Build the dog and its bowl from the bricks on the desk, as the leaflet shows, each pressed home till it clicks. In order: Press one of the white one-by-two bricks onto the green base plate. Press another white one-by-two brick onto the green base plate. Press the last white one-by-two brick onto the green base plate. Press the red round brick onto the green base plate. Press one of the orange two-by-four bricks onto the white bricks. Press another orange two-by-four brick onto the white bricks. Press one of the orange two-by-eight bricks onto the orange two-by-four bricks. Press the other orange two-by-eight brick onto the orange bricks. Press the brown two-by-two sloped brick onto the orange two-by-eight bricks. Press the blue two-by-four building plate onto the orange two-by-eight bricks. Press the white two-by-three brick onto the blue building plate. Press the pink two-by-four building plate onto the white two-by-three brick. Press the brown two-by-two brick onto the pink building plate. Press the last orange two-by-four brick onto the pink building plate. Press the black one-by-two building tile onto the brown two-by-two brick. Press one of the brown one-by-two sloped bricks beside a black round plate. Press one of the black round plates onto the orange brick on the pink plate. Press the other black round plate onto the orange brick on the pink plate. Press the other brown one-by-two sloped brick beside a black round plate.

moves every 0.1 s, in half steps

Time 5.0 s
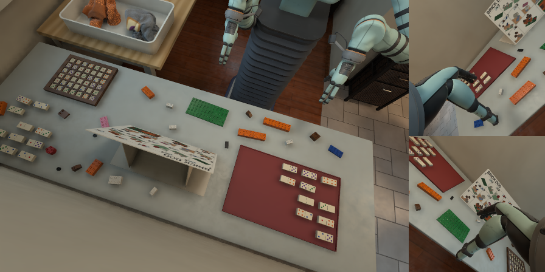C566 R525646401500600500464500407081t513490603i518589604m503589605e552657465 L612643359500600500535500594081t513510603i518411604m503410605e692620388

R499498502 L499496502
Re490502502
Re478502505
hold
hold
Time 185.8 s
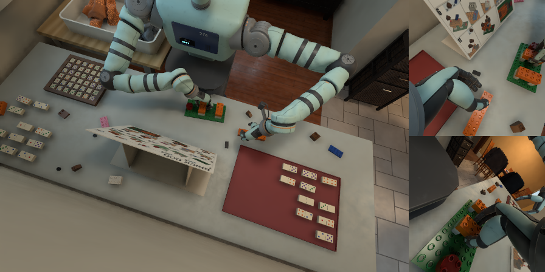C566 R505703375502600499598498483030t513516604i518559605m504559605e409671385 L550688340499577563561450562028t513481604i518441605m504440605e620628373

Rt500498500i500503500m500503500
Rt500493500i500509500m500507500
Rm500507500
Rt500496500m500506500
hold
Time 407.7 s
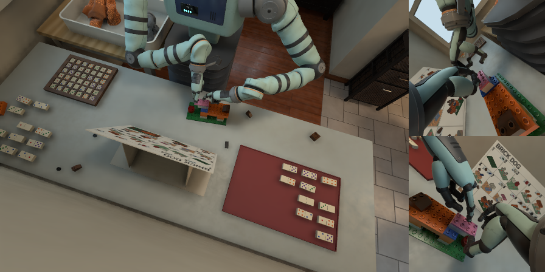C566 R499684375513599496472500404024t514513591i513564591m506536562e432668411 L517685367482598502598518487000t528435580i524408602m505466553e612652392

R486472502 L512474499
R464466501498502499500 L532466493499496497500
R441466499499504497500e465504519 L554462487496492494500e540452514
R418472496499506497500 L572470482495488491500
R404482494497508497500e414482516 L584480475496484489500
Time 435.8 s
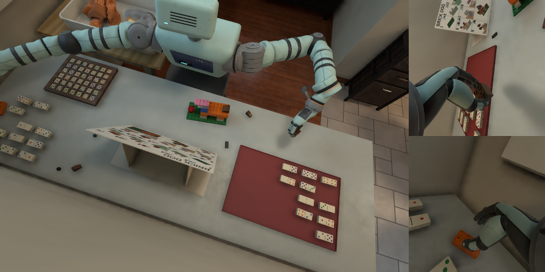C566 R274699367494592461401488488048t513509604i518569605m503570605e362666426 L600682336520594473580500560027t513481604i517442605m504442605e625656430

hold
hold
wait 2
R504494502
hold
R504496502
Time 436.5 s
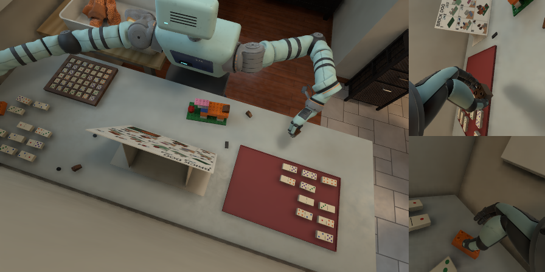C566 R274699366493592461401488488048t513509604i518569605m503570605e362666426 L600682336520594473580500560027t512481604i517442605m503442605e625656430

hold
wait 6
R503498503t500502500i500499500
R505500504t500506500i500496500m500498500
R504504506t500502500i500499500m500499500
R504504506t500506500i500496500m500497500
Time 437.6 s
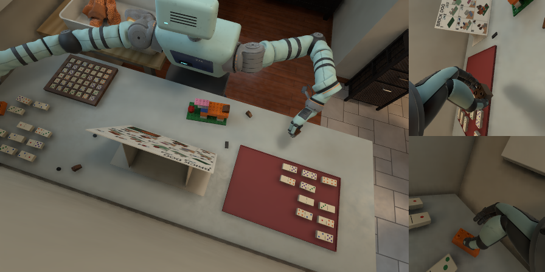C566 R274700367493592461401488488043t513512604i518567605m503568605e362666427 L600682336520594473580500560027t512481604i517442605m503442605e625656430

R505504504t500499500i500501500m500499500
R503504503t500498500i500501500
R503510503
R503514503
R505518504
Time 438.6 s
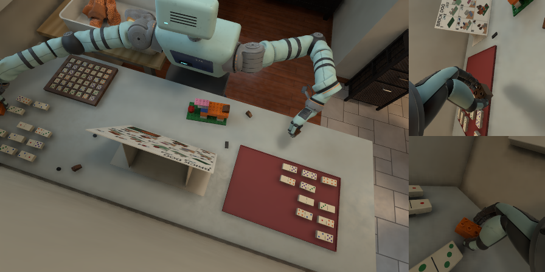C566 R275708368493592461401488488044t513511604i518568605m503567605e362670429 L600682336520594473580500560027t512481604i517442605m503442605e625656430

hold
R502498501
hold
hold
Rt500503500i500497500m500497500
Rt500505500i500495500m500495500
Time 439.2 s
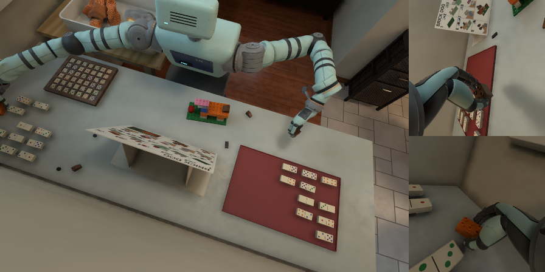C566 R275709368494592461401488488041t513512604i518566605m503566605e362671429 L600682336520594473580500560027t512481604i517442605m503442605e625656430

Ri500495500m500495500
Rt500504500i500495500m500495500
Rt500504500i500495500m500495500
Rt500504500i500495500m500495500
Rt500504500i500494500m500495500
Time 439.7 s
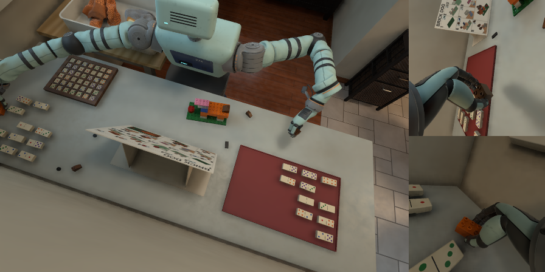C566 R275709368493592461401488488029t513517605i518559606m503558606e362671429 L600682336520594473580500560027t512481604i517442605m503442605e625656430

Rt500501500i500498500m500499500
Rt500508499i500495499m500498499
Rt501516496i500491497m500496498
Rt502520495i499488497m500494498
Ri499489497
Rt502520495i499487496m500493498
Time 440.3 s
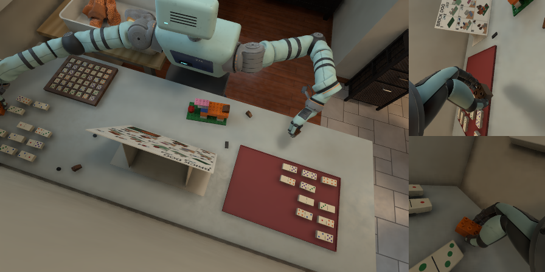C566 R275709368494592461401488488027t513519604i517558605m503558605e362671429 L600682336520594473580500560027t512481604i517442605m503442605e625656430

hold
hold
R503484503
R503470503
R504448502
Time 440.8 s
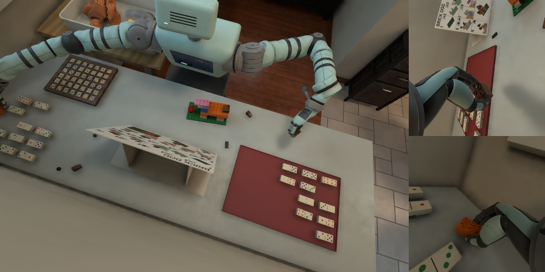C566 R275706368493592461401488488026t513518605i517558605m503557605e362669430 L599682336520594473580500560027t512481604i517442605m503442605e625656430

R508432502500498500500
R531440499500488500500
R559456496500480500500
R577468496500476500500
R586474495500472500500
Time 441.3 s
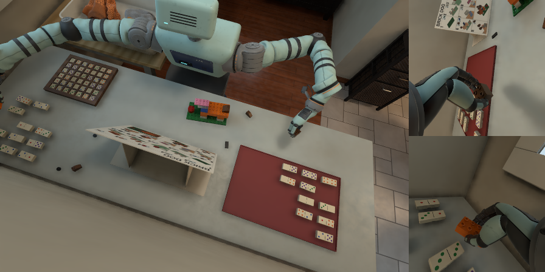C566 R286693367497592461404487476026t513519605i517557605m503557605e362661443 L599682336520594473580500560027t512481604i517442605m503442605e625656430

R591476493499470497500
R592478491499470497500
R589480492499470497500
R588480494499470497500
R587478493501470498500
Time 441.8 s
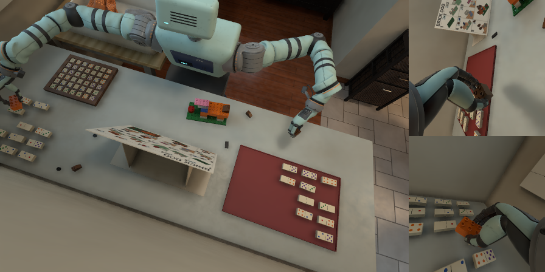C566 R308689364507592462412487454026t513519605i517557605m503557605e364657457 L600683336520594473580500560027t512481604i517442605m503442605e625656430

R587476493501470498500t501520494m501494498
R588478494499470497500
R588478494499470497500
R587478493501470498500
R587478493501470498500
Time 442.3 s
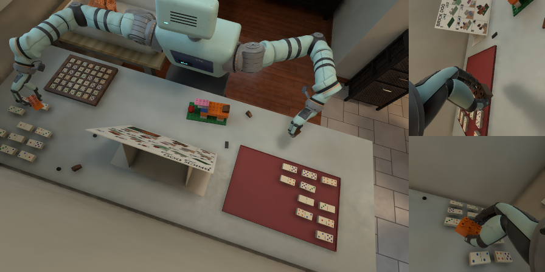C566 R334683362518592466430488430026t513519604i517557605m504557605e365660462 L600682336520594473580500560027t512481604i517442605m503442605e625656429

R587478492499470497500
R587478492498472499500
R587476493498472499500
R585476493499470497500
R582478494501472498500
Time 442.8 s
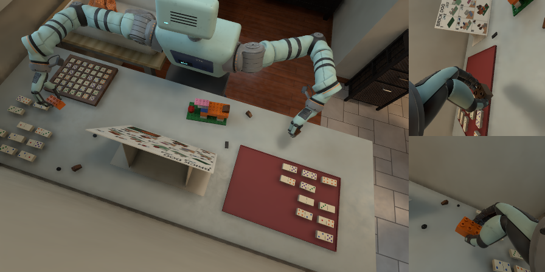C566 R358678359527592472451488414026t513519604i517557605m504557605e366660463 L600683336520594473580500560027t512481604i517442605m503442605e625656429

R575480495501474498500
R557484495499480497500
R534490498498488499500
R515494500
hold
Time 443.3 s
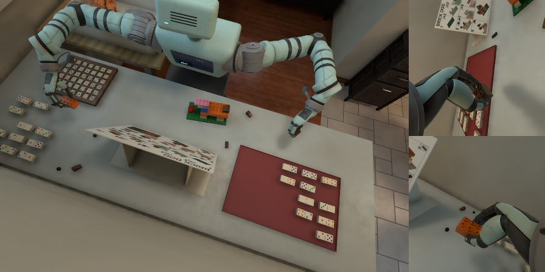C566 R371675358530592476464488407026t513519604i517557605m504557605e365659461 L600683336520594473580500560027t512481604i517442605m503442605e625656429

hold
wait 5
R499498502
L502500501
R500498500e500486500 Le503496497
R502498501e501476503 Le505490498
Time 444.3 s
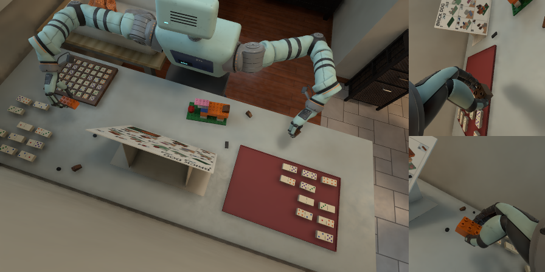C566 R371675358531592476464488407026t513519604i517557605m504557605e365658461 L600683336520594473580500560027t512481604i517442605m503442605e625656429

Re502472505 Le507486499
R501500503e501468503 Le508486497
R499500502e501462503 L499500502e508482497
Re503458503 Le510478498
Re501454503 Le510478498
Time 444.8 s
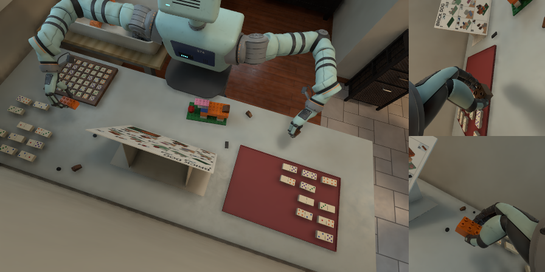C566 R371676358531592476464488407026t513519604i517557605m504557605e366649463 L600683336520594473580500560027t512481604i517442605m503442605e627651430

R501498503500500500500e501450503 Le509476500
Re500452500 Le508476497
Re501454498 Le508476497
Re501458498 Le508474497
R500498504e501470498 Le508476497
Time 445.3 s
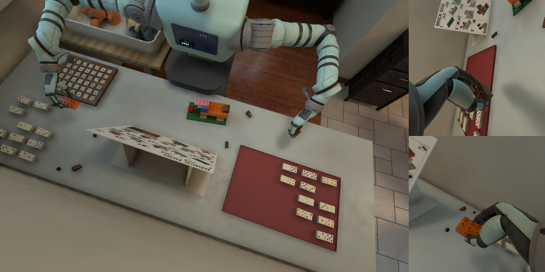C566 R371676358531592476465488407026t513519604i517557605m504557605e366636463 L600683336520594473580500560026t512481604i517442605m503442605e629645430

Re503482499 Le505480498
Re503492497 Le503480497
Re505496498 Le503478499
Re507498499 Le503480499
Re508498497 L501496503e501482498
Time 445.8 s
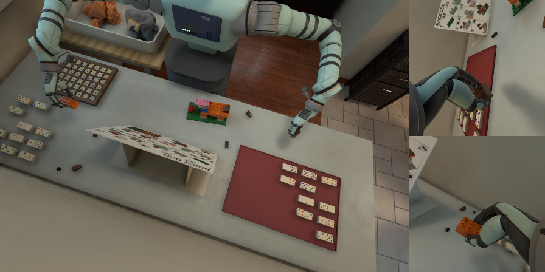C566 R371676358531592476465488407026t513519604i517557605m504557605e367633463 L600683336520594473580500560026t512481604i517442605m503442605e630639430

Re510498498 Le500484500
Re510496498 Le498484499
R499496502e512494499 Le498486499
R499494502e510494498 L499496502e496490500
Re508494497 Le497492501
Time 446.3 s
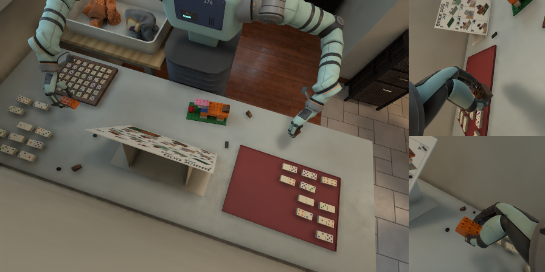C566 R371675358531592476465488407026t513519604i517557605m504557605e370632463 L600683336520594473580500560026t512481604i517442605m503442605e629635430

Re505496498 L501496503e498492499
R502496501e504496500 Le498494499
L500494500
hold
hold
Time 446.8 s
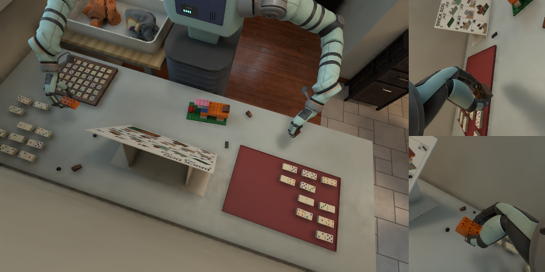C566 R371676358531592476464488407026t513519604i517557605m504557605e371631463 L600683336520594473580500560026t512481604i517442605m503442605e629634430

hold
hold
R509494504500496500500 L492494503499502502500t500485496
R520492505500490500500 L480492504500508504500
R536492508500484500500 L462490502501516507500
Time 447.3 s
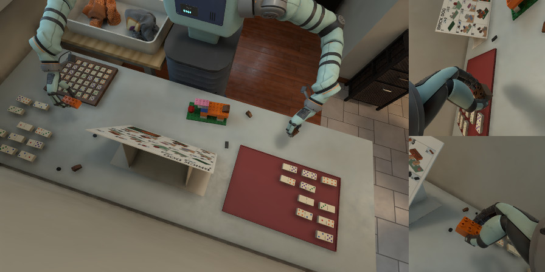C566 R374675358532592478469488406026t513519604i517557605m504557605e371631463 L596682336517595472582502557027t512481604i517442605m503442605e629634429

R553492509500476500500 L443488500502522510500
R561492510500472500500 L433484502502526510500
R566492510501470498500 L428484503501526512500
R569490512499468497500 L427484502503528512500
R569490512498468499500 L427486502503528512500
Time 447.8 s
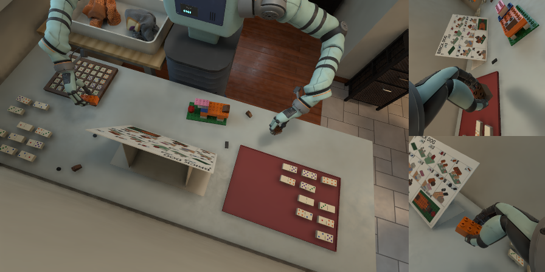C566 R392674361537592487496488401026t513519604i517557605m504557605e371631463 L577679336501596472593509535027t511481604i517443605m503442605e629634421

R568490511500468500500 L426486499503528512500
R570490510501468498500 L426484499502528514500
R570492510501470498500 L425484501502528514500e483522455
R568492509501470498500 L427486502503528512500
R569492512501468498500 L427486502501528512500
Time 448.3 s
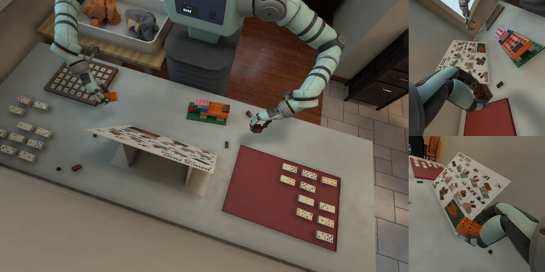C566 R411672364539592499525488404026t513519604i517557605m504557605e372633458 L556676336484596477598519510027t511481604i517443605m503442605e626637408

R569492512498468499500 L425486501502528514500
R568490509498470499500 L426486499502528514500t502484496
R568490511501470498500 L428486500503528512500
R568490511501468498500i501488497m499493498 L428484500503528512500
R568490511500468500500 L426484499502528514500
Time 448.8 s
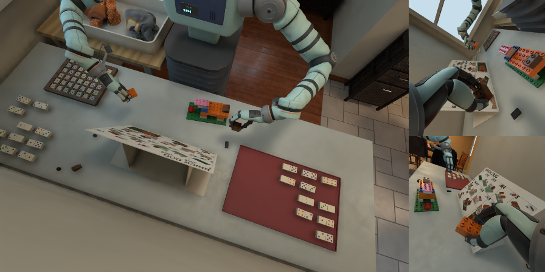C566 R429671366538592511552488416026t512519604i518557605m503558605e374637450 L535673336468594486594530485027t512481604i517443605m503442605e618643393

R569490512500470500500 L425484501502528514500
R571492513501470498500 L427486502501528512500
R579498510500470500500e524526447 L429486501501526512500
R586502504499472502500 L436488501502522510500
R591504504501472503500 L453490501501516507500
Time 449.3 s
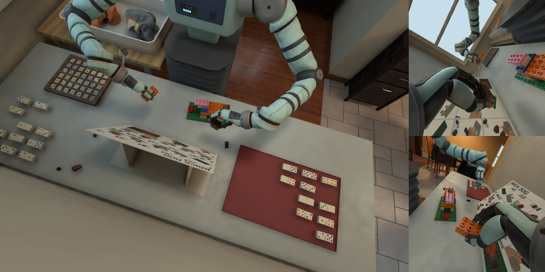C566 R451671368532592521574489433026t512519604i519557605m503558605e379642436 L515671336456590498584540464027t512481604i517443605m503442605e604649378

R591502504501472503500 L473492501500510504500
R592502505499474502500 L488494501
R592504505499474502500 L497496503499502502500
R592502505502472501500
R591504502501472503500e565516431 L501496503
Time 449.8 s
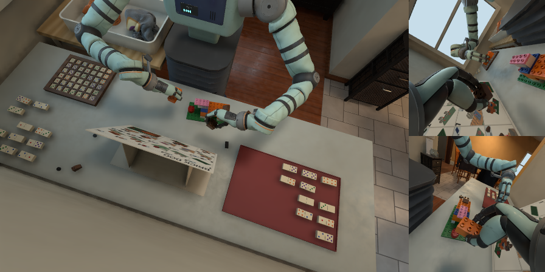C566 R476673369523593530589492456026t512519604i519557605m502558605e391646416 L512670336455589500582542461027t512481604i517443605m503442605e601650376

R593504503499474502500
R592504505499474502500
R592504505499472502500t503519495
R589506503499474502500 Lt503484496
R573516505499480502500
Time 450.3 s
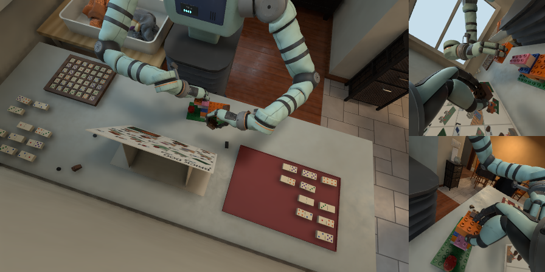C566 R501676369512593535598495480026t513519604i519557605m502557605e412648399 L513670336454589500582542461027t512481604i517443605m503442605e601650376

R553526504499484502500
R527526504
R505522502
R497512503
R497502503
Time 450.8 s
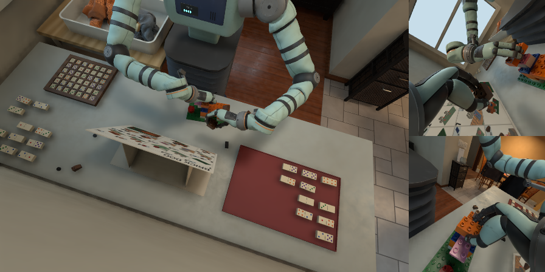C566 R506682370510593536599495485026t513519604i519557605m502557605e420650397 L513670336454589499582542461027t513481604i517443605m503442605e601650376

hold
hold
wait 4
Lt500484496
R498498504
R498502504499498497500
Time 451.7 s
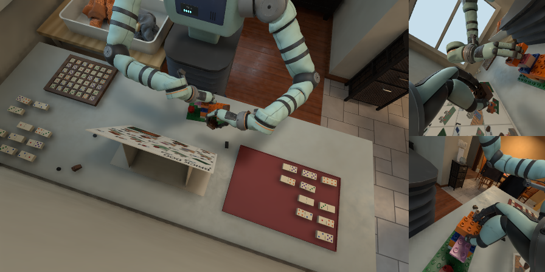C566 R506682370510593535599495485026t513519604i519557605m502557605e419650397 L513670336454589500582542461027t512481604i517443605m503442605e601650376

R500504504497498497500
R500504504
R500502504498500499500
hold
R499498502
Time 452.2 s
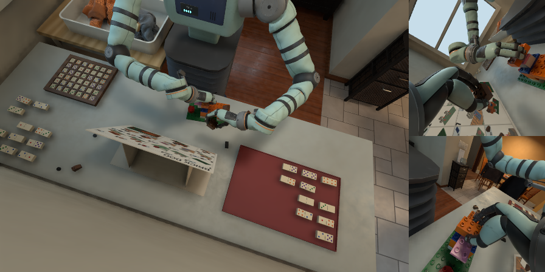C566 R507684370511593534599493486026t513519604i519557605m502557605e420652398 L513670336454589500582542461026t512481604i517443605m503442605e601650376

Rt501520495i498488497m501493498
hold
hold
hold
R497498503
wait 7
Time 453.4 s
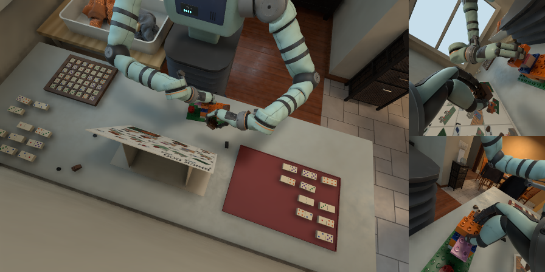C566 R506684370511593534599493486026t513519605i518558606m503558606e419652398 L513670336454589500582542461026t512481604i517443605m503442605e601650376

Rt500519494m501492497
hold
R500496504500498500500
hold
hold
R499498502
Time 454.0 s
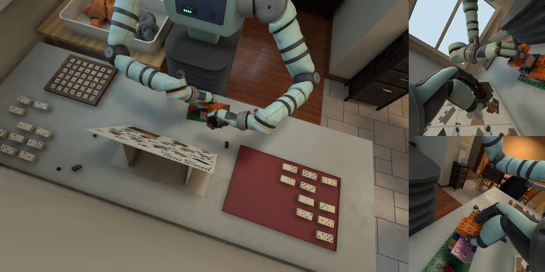C566 R507684370511593534599493486026t512519604i518557606m504558605e420652398 L513670336454589500582542461026t512481604i517443605m503442605e601650376

R499500502
hold
R498500504
hold
R498502504
Lt502484496
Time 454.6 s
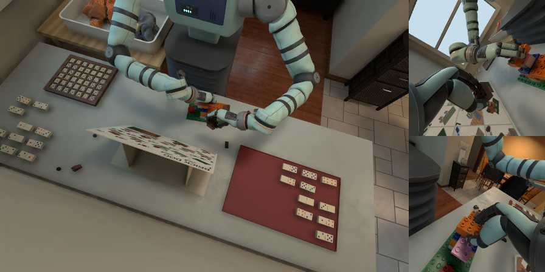C566 R507684370511593534599493486026t512519604i518557606m504557605e420652398 L513670336454589500582542461026t512481604i517443605m503442605e601650376

R499502502
R499504502
R498504504
R498506504
hold
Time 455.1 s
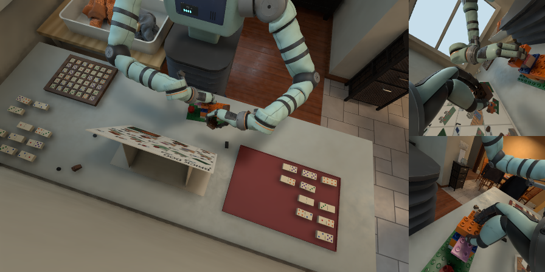C566 R507685370511593534599493486026t513519604i518557606m504557605e420652398 L513670336454589499582542461027t513481604i517443605m503442605e601650376

R498508504
hold
R498508504
hold
R498508504
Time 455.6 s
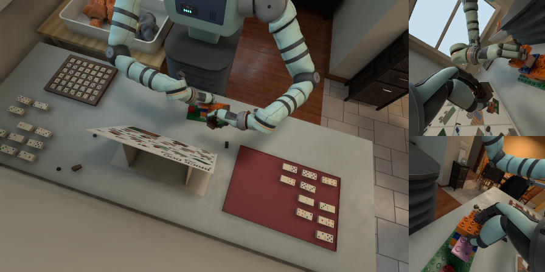C566 R507685370511593534599493486026t513519604i518557606m504557605e420652399 L513670336454589499582542461027t513481604i517443605m503442605e601650376

R498510504
hold
hold
hold
R498510504
hold
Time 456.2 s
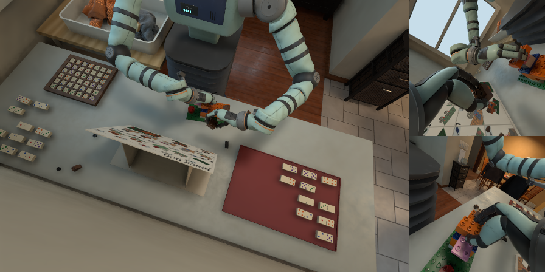C566 R507685370511593534599493486026t513519604i518557606m504557605e420652399 L513670336454589499582542461027t513481604i517443605m503442605e601650376

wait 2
R498504504t500513498i500492498m500495499
R498498504t500503500i500498500m500499500
R498498504t500499500i500501500m500501500e502508505
R498498504t500499500i500501500m500501500
Rt500498500i500502500m500502500
